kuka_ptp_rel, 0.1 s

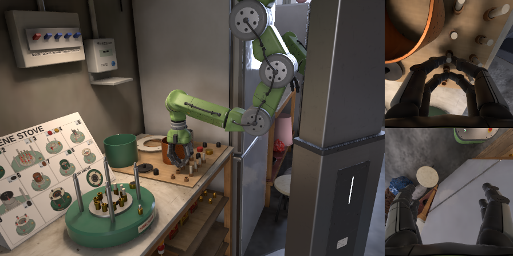R joints 14 -20 84 54 107 163 3, 465 -296 226, 0 0 -100, 0 100 0, 126, tips 18 -74 147, 18 74 147, -18 74 147, -18 -74 147. L joints 40 -31 38 97 133 130 142, 290 373 46, 0 0 -100, -66 -75 0, 2, tips 18 9 146, 18 -10 146, -18 -5 145, -18 5 145. Torso joints 761. Base. Camera -660 726 542, 87 -37 -33, -41 -91 -4

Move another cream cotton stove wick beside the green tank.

L: PTP_REL {A1 -0.10, A2 -0.15, A3 0.62, A4 0.05, A5 -0.58, A6 0.88, A7 -0.47}
L: GRIP(0.0)
